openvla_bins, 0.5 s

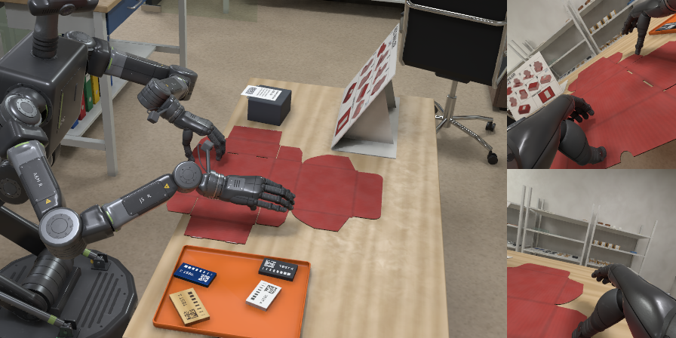R 43 81 1667, 60 50 63, 79 -22 -57, 96, tips 15 -11 123, 21 104 124, 4 105 125, -13 106 121, -28 103 103. L -135 -34 1911, 19 89 42, -97 11 20, 62, tips 15 -8 124, 21 -85 126, 4 -85 126, -13 -85 122, -28 -88 109. Base. Camera 1017, 4 -85 -53

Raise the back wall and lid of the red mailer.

194 143 103 179 160 136 255 128 128 128 128 128 128 128 128 128 128 128 128 128 128 128 128 128 128 128 128 128 166 128 128 128 128 128 128 128 128 128 128 128 128 128 128 128 128 128 128
